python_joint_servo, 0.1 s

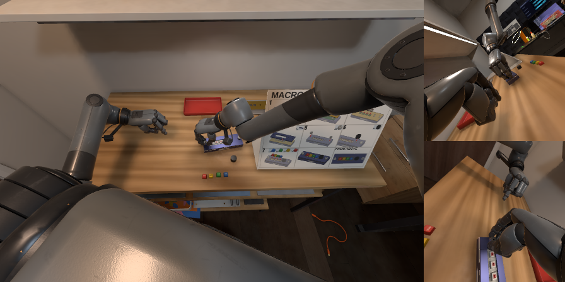R joints 111 11 -131 92 51 11 57, 447 187 44, 0 0 -100, -4 100 0, 6, tips 17 35 123, 25 59 125, 6 57 124, -13 42 56. L joints -13 31 29 106 102 -87 -71, 420 359 66, 25 -47 -85, -40 75 -53, 0, tips 23 -44 81, 23 -47 124, 6 -44 75, -13 -41 67. Torso joints 633. Head 22 56. Camera 116 27 596, 52 21 -83, 37 -93 0
right.servo_j([1.935, 0.201, -2.293, 1.606, 0.892, 0.185, 0.990])
right.gripper.move(0.006)
right.move_thumb(0.017, 0.035, 0.123)
right.move_index(0.025, 0.059, 0.125)
right.move_middle(0.006, 0.057, 0.124)
right.move_ring(-0.013, 0.042, 0.056)
left.servo_j([-0.234, 0.537, 0.500, 1.857, 1.784, -1.525, -1.246])
left.gripper.move(0.000)
left.move_thumb(0.023, -0.044, 0.081)
left.move_index(0.023, -0.047, 0.124)
left.move_middle(0.006, -0.044, 0.075)
left.move_ring(-0.013, -0.041, 0.067)
torso.move(0.633)
head.move(0.382, 0.978)

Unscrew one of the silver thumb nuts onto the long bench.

right.servo_j([1.931, 0.200, -2.293, 1.603, 0.891, 0.184, 0.988])
right.gripper.move(0.000)
right.move_thumb(0.017, 0.041, 0.122)
right.move_index(0.024, 0.054, 0.124)
right.move_middle(0.006, 0.055, 0.124)
right.move_ring(-0.013, 0.043, 0.056)
left.servo_j([-0.235, 0.537, 0.500, 1.858, 1.783, -1.524, -1.245])
left.move_index(0.024, -0.046, 0.123)
